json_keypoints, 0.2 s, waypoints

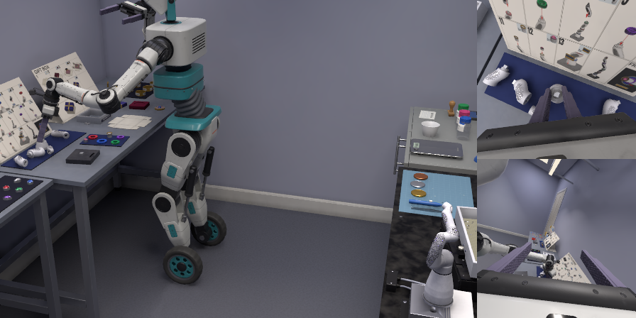R 321 87 543, 28 96 -7, 94 -26 21, 128. L 530 463 55, 31 18 -93, 51 -86 0, 28. Base. Camera -1066 2657 1041, 27 -88 -39, -96 -29 0
{"right": {"points": [287.3, -27.5, 551.6, 251.6, 106.7, 527.4, 390.9, 67.8, 559.0]}, "left": {"points": [493.6, 441.4, 167.6, 542.3, 442.8, 55.4, 518.2, 483.7, 55.5]}, "base": [0.0, 0.0, 0.000]}

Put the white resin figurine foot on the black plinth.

{"right": {"points": [287.0, -27.2, 551.7, 251.3, 107.0, 527.5, 390.6, 68.2, 559.2]}, "left": {"points": [492.9, 441.7, 174.1, 534.7, 454.9, 61.9, 524.5, 472.1, 61.9]}, "base": [-0.5, 0.0, 0.000]}
